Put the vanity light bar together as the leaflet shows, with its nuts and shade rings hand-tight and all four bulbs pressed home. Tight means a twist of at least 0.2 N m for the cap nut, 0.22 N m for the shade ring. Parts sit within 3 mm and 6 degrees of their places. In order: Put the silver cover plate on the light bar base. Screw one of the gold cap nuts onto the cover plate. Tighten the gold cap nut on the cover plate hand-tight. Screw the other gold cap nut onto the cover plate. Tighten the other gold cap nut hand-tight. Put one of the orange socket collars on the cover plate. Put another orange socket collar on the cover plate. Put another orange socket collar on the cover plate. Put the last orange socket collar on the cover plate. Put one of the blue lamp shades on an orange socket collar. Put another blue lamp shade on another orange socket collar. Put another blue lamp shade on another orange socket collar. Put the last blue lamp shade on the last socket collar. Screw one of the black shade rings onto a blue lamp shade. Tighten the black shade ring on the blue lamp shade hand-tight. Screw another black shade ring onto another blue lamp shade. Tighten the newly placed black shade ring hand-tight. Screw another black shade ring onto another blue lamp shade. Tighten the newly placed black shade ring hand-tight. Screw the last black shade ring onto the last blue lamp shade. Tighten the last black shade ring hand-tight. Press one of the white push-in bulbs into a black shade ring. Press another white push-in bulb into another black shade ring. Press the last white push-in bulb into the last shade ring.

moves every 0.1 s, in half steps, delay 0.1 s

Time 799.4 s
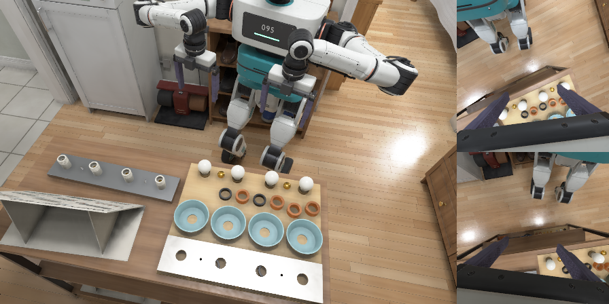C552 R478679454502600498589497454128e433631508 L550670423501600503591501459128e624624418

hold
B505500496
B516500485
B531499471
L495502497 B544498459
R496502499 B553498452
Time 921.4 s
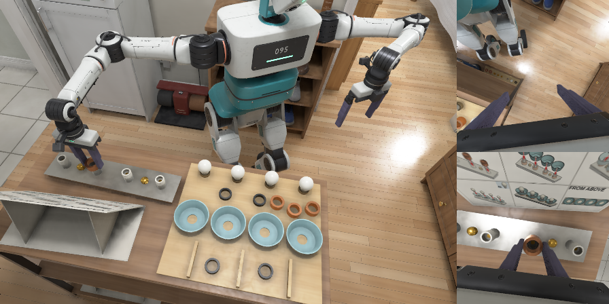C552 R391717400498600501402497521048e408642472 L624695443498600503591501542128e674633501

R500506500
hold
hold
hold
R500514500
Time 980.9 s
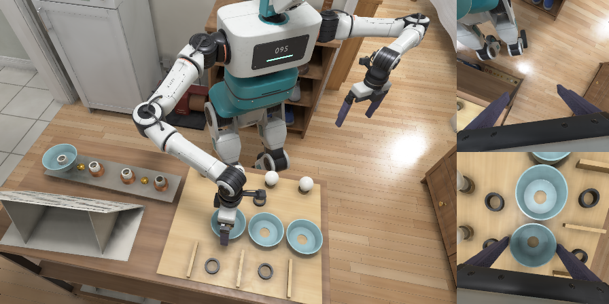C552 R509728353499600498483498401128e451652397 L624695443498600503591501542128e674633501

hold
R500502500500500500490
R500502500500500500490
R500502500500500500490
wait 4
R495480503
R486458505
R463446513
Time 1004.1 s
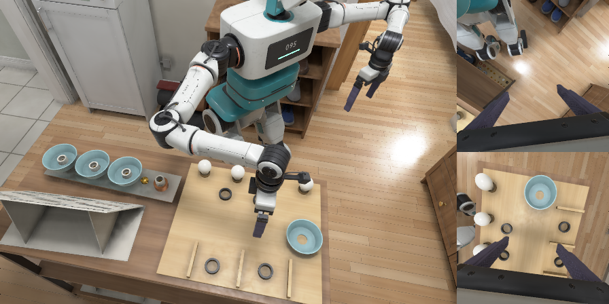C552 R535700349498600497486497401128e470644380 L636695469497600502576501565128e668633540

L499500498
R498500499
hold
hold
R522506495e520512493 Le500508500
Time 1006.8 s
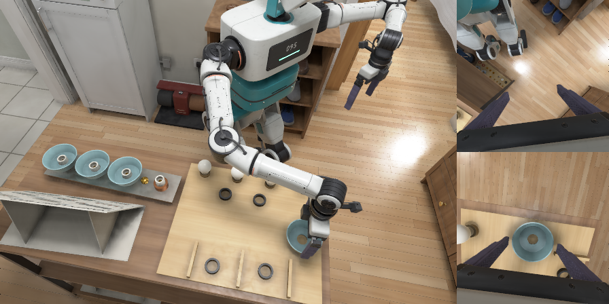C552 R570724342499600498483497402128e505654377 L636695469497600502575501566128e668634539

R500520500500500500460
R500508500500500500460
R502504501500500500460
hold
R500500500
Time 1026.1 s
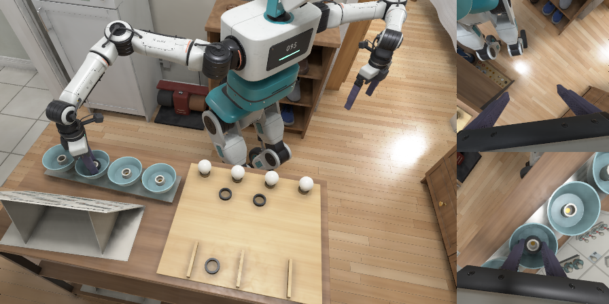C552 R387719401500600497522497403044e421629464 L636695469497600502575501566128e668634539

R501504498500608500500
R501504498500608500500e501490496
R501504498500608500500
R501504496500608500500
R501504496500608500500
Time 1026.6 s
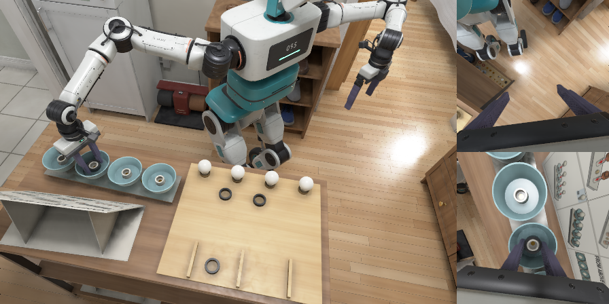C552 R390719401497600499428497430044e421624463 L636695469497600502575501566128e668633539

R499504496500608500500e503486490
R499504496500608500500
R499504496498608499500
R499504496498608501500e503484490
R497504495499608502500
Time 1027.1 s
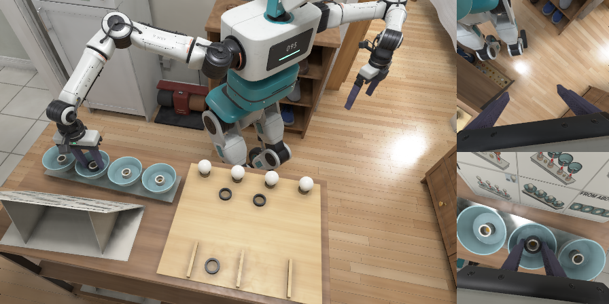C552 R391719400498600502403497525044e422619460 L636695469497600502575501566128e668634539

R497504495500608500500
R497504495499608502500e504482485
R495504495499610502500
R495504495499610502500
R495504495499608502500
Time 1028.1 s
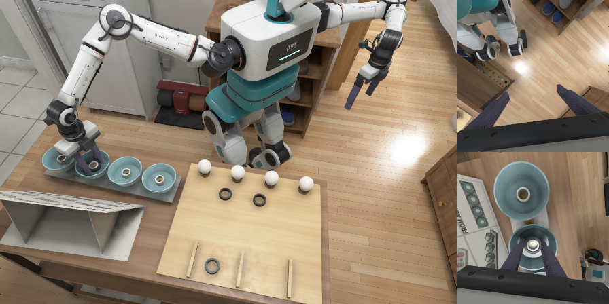C552 R388719397502600502560497580044e426608450 L636695469497600502575501566128e668634539

R496504499500608500500
R496504499500608500500
R498504499500602500515e512482468
R498504499502570501510
R498504499502534501500
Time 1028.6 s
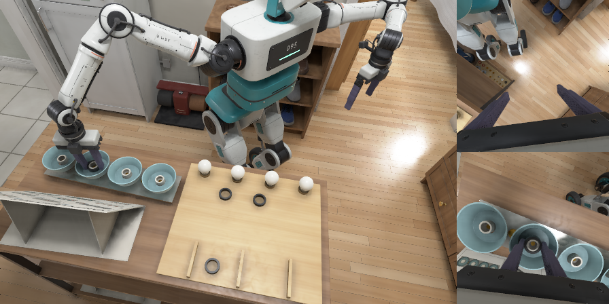C552 R387719399503600499600497492047e429602441 L636695469497600502575501566128e668633539

R501504498500512500500
R500500500
hold
hold
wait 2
R500500500500454500500
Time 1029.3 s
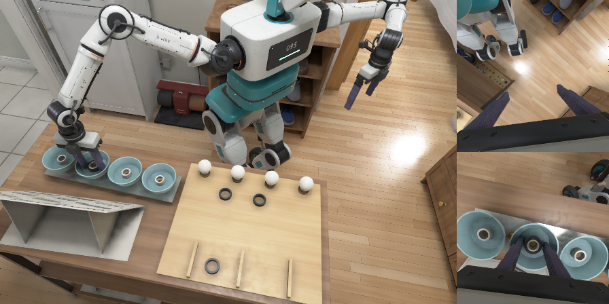C552 R386720399503600499599497487054e430602441 L636695469497600502575501566128e668633539

R500500500500410500500e486518531
R500500500500396500500
R500500500500394500500
R501498498500394500500e488522530
R500498500500396500500
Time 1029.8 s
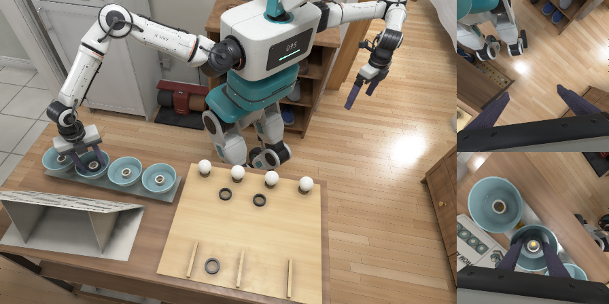C552 R387720397503600501575497566054e426607449 L636695469497600502575501566128e668633539

R499500502500396500500
R500502500500394500500e489526526
R500500500500394500500
R500500500500394500500
R500500500500394500500
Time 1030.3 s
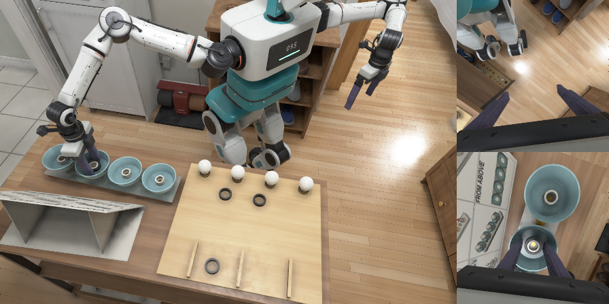C552 R389720397501600503493497600054e424613454 L636694469497600502575501566128e668633539

R500500500500396500500e493524519
R500500500500396500500
R500500500500394500500
R500500500500394500500e495524517
R502502501500394500500
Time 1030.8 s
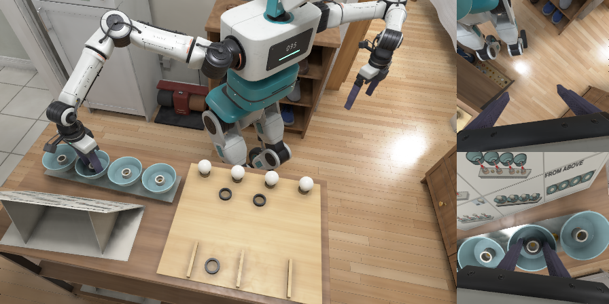C552 R391720399497600502407497537054e422620460 L636695469497600502575501566128e668633539

R500502500500394500500
R500500500501396498500
R500498500501396498500
R500500500500394500500e497522512
R500500500500394500500
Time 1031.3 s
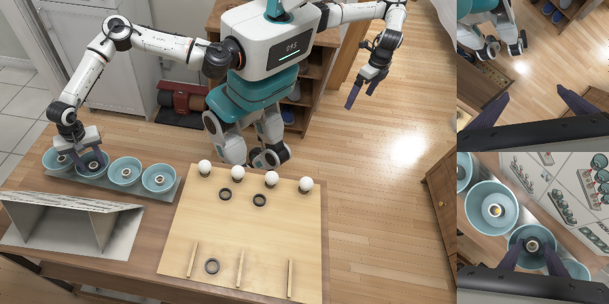C552 R390720401498600500414498450054e421623462 L636694469497600502575501566128e668633539

R500500500500394500500
R500500500500394500500
R502500501500394500500e497516503
R500500500500394500500
R501500498500396500500
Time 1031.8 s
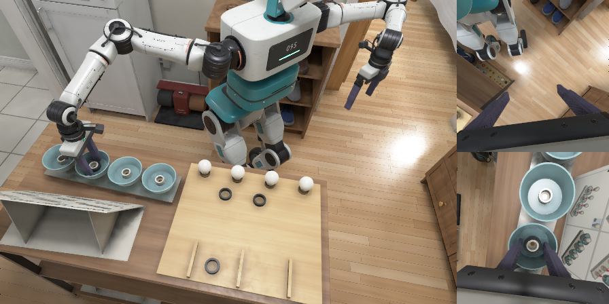C552 R388720401500600497508497400054e421629464 L636695469497600502575501566128e668633539

R500500500500396500500e498516501
R500500500500400500460
R498500499500432500460
R500500500500470500460
R500500500500490500500
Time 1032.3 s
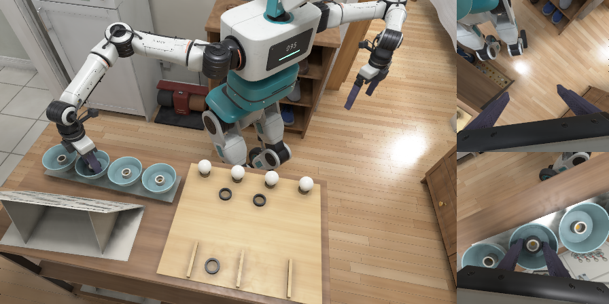C552 R387720400502600497578497437052e420631465 L636695469497600502575501566128e668633539

R500500500500498500460
R500500500500500500490
R500500500500500500490
R500500500500500500490
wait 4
R500500500500546500500
R500498500500590500500e501492498
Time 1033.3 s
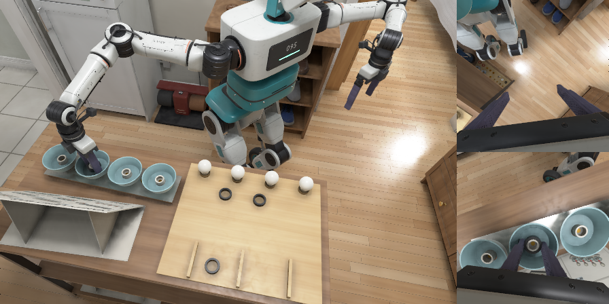C552 R387720400502600497570497428044e420630465 L636695469497600502575501566128e668633539

R500498500500604500500
R502498499500606500500
R502498499500606500500e501488496
R501498498500606500500
R501498498500606500500
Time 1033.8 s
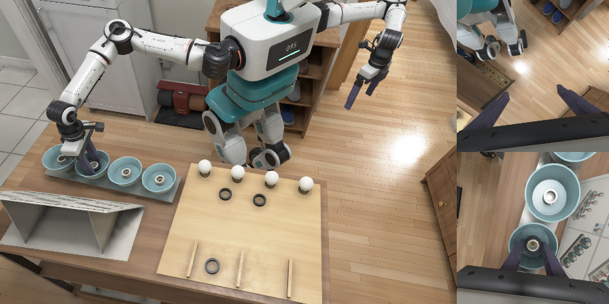C552 R388720402498600497476497403044e421627464 L636694469497600502575501566128e668633539

R501498496500606500500e500490492
R501498496500606500500
R501498496500606500500
R500498494500606500500
R500498494498606499500e502488492
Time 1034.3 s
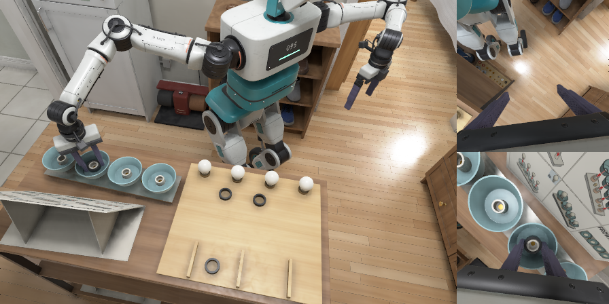C552 R390720401497600501405497470044e421622461 L636695469497600502575501566128e668633539

R500498494498606499500
R500498494498604499500
R498498493498606501500
R498498493498606501500e503484488
R498498493498606501500
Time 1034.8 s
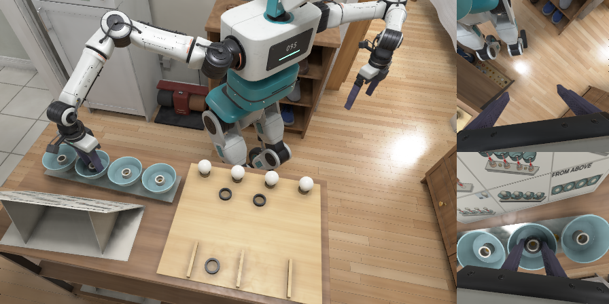C552 R391720399499600503424497565044e422618458 L636695469497600502575501566128e668633539

R496498493498606501500
R495498495499606502500
R495498495499606502500e506480483
R495498497499606502500
R495498497499606502500
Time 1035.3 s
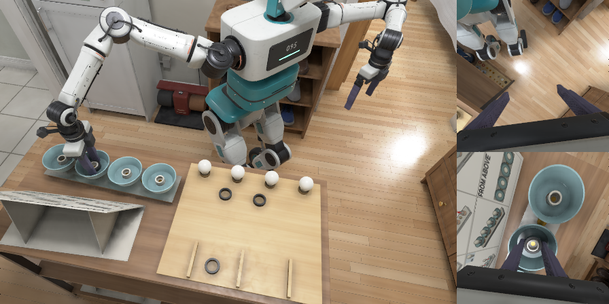C552 R389720397502600503515497599044e424612454 L636695469497600502575501566128e668633539

R495498497501606502500
R496498499501606502500e510478476
R496498499501606502500
R496498499500606500500
R496498499500606500500
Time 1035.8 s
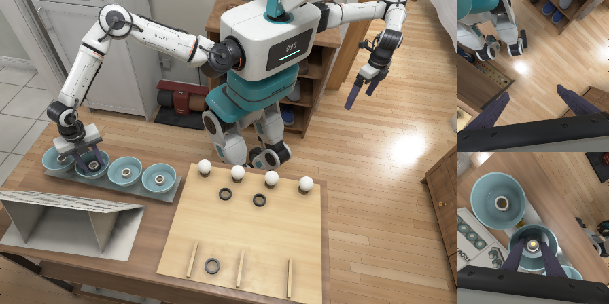C552 R387720398503600500592497539044e427606447 L636695469497600502575501566128e668634539

R498498499502598501514e512482470
R498498499502566501510
R498498499500532500500
hold
R499500502
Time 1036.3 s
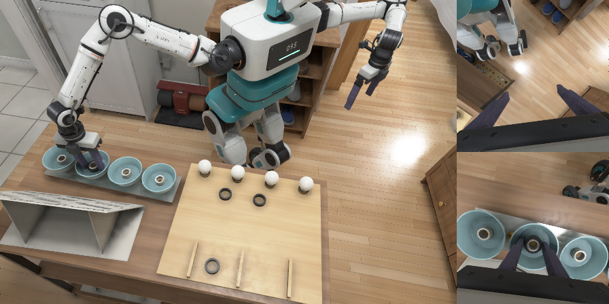C552 R386720398503600498599497487058e429603442 L636695469497600502575501566128e668633539

hold
hold
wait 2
R500500500500456500500
R500500500500410500500
R500500500500396500500e485522533
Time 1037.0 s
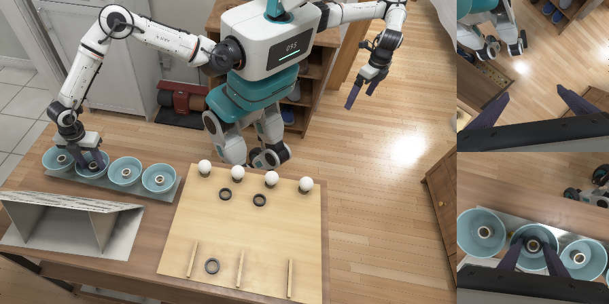C552 R387720398503600499599497511054e428604444 L636695469497600502575501566128e668633539

R500500500500394500500
R500500500500394500500
R500500500499396502500
R500500500500396500500e491524529
R500500500500394500500
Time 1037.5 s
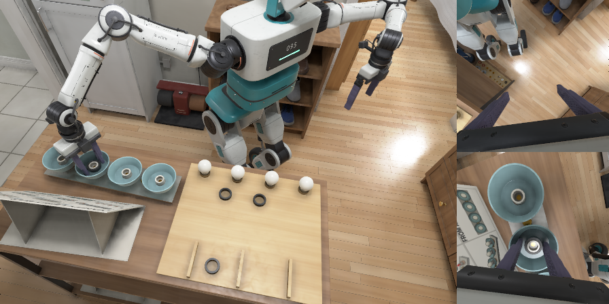C552 R388720397502600502543497590054e424611452 L636695469497600502575501566128e668633539

R500500500500394500500
R501498498500394500500e493524521
R501500498500394500500
R500502500500396500500
R500500500500396500500
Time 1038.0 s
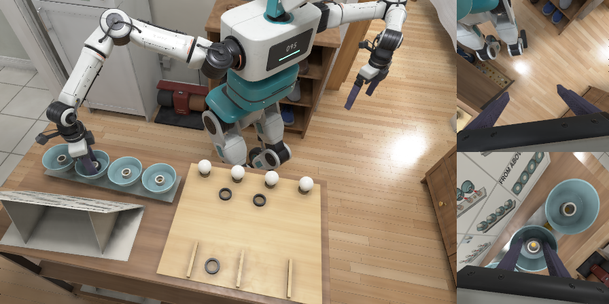C552 R390720397499600503454497589054e423616457 L636695469497600502575501566128e668634539

R499500502500394500500e494524517
R500500500500394500500
R500500500500394500500
R500500500500394500500
R502500501500396500500e496522509
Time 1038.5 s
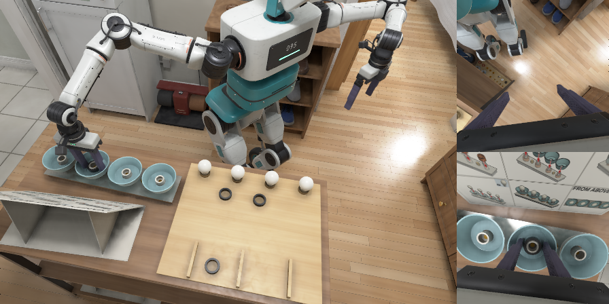C552 R391720399497600501400497508054e421621461 L636695469497600502575501566128e668633539

R500500500500396500500
R500500500501394498500
R500500500500394500500e498516508
R500500500500394500500
R500500500500394500500
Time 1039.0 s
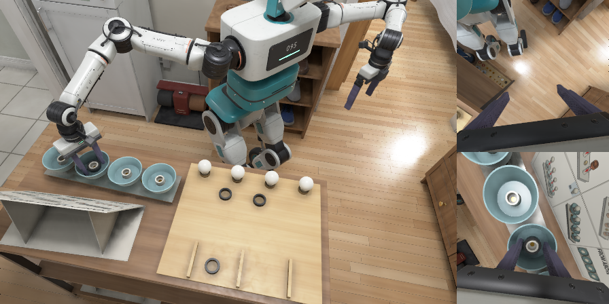C552 R389720401498600498449497414054e421627463 L636695469497600502575501566128e668633539

R500500500500394500500e498516506
R500500500500394500500
R500500500500394500500
R500500500502394501500e499516504
R500500500502402501460
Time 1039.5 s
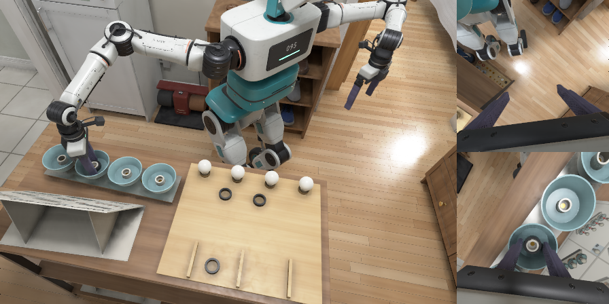C552 R387720401501600497547497412054e420631465 L636694469497600502575501566128e668633539

R500502500500434500460
R500502500500470500460
R500500500500490500500
R501500498500498500490
R501500498500500500490
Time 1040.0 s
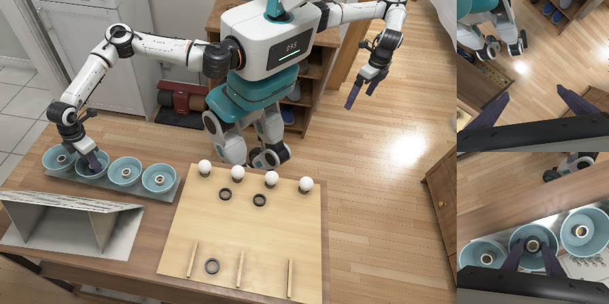C552 R387720400502600498579497439045e420632465 L636695469497600502575501566128e668633539

R501500498500500500490
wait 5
R501500498500546500500
R498500499500590500500
R499500498500604500500e501490496
R501500498500606500500
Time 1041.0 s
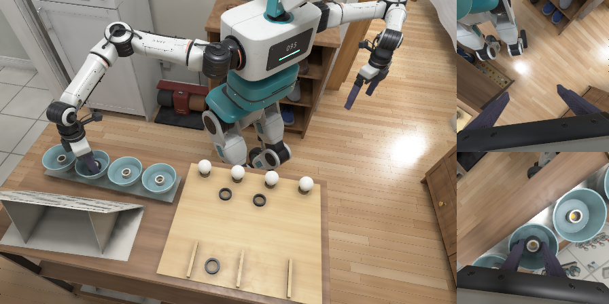C552 R387720401501600497537497407045e420630464 L636695469497600502575501566128e668633539

R501500498500606500500e501490496
R501500498500606500500
R501500496500606500500e502486494
R501500496500606500500
R501500496500606500500e500490492
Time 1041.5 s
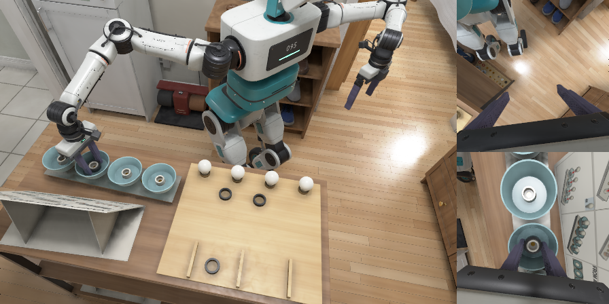C552 R389720402498600498440497420045e421626463 L636694469497600502575501566128e668633539

R501500496500606500500
R499500496500606500500
R499498496500606500500
R499498496500608500500e503486490
R499498496500608500500
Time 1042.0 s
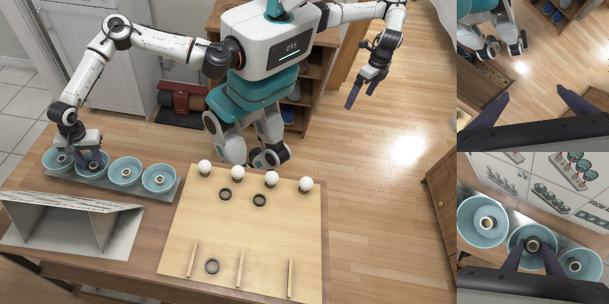C552 R391720400498600502400497509045e421622461 L636695469497600502575501566128e668634539

R499498496498606501500
R499498496498606501500e503480488
R497498495499606502500
R497498495499606502500
R497498495499606502500e506480485
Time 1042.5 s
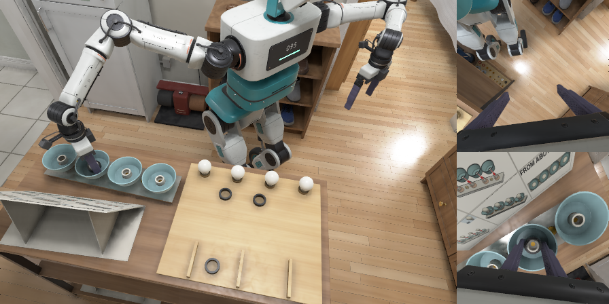C552 R391720398500600503447497585045e422617458 L636694469497600502575501566128e668633539

R497498497499606502500
R497498497500606500500
R497498497500606500500
R497498497501608502500e508478475
R499498498501608502500
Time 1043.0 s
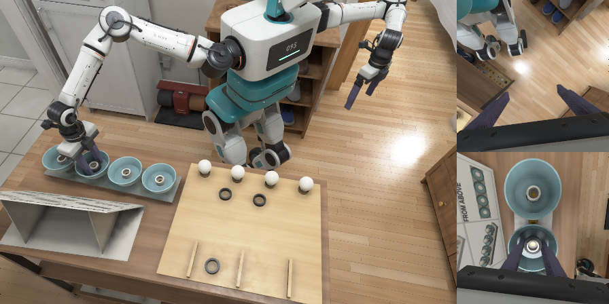C552 R388720397502600502553497585045e425610452 L636695469497600502575501566128e668633539

R499498498500606500500
R499498498500606500500
R499498498500606500500e512480470
R499498498500600500514
R499498498500566500509
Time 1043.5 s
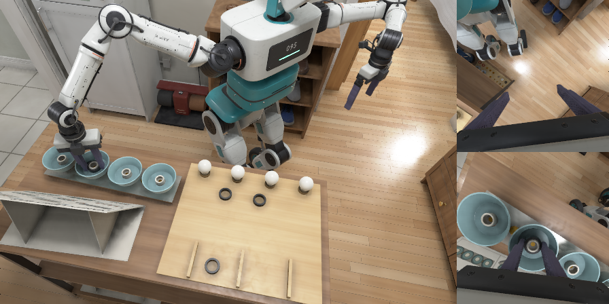C552 R387721398503600499600497501044e428604444 L636694469497600502575501566128e668633539

R499498498500530500500
R500498500500510500500
R499500502
hold
hold
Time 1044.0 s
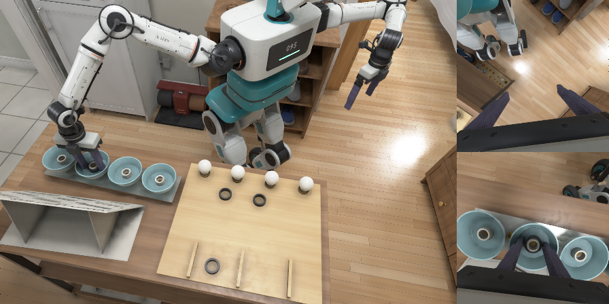C552 R386720398503600499599497487053e429603442 L636695469497600502575501566128e668633539

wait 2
R500500500500456500500
R500500500500410500500e486520529
R500500500500396500500
R500500500500394500500
R500500500500394500500e488524530
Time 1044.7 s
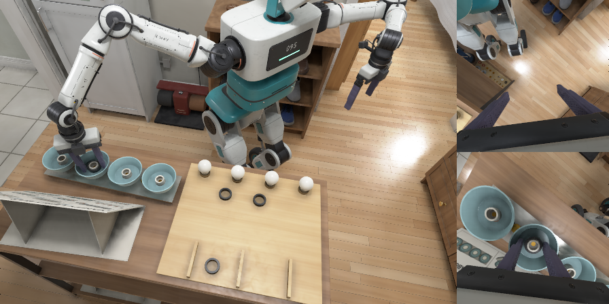C552 R387720397503600500592497540053e427607447 L636695469497600502575501566128e668634539

R500500500500394500500
R499500502500396500500
R500500500499396502500e492522525
R500500500499394502500
R500500500500394500500
